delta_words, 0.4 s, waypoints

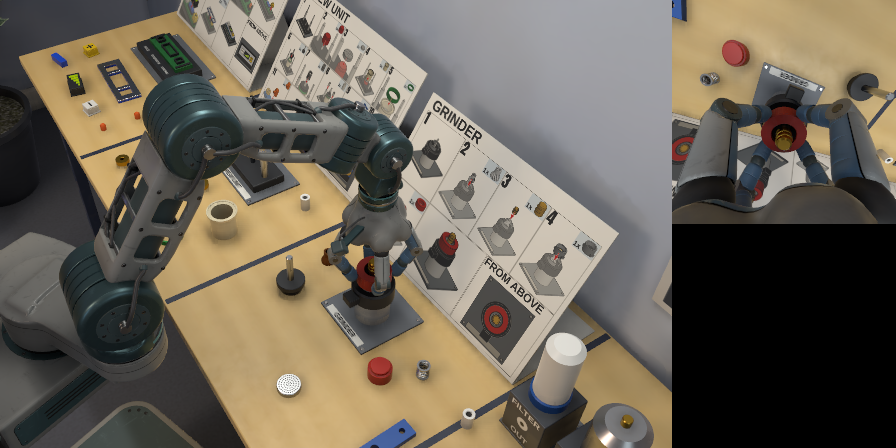R 63 931 823, 0 100 0, -14 0 99, 52, tips 0 -35 157, 35 0 158, 0 36 157, -36 0 157. Base. Camera 1845, 0 71 71, 100 0 0

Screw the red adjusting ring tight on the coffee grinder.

R up 1 cw 55 close 15t500517493i474500489m500475490r525500490 B500500500
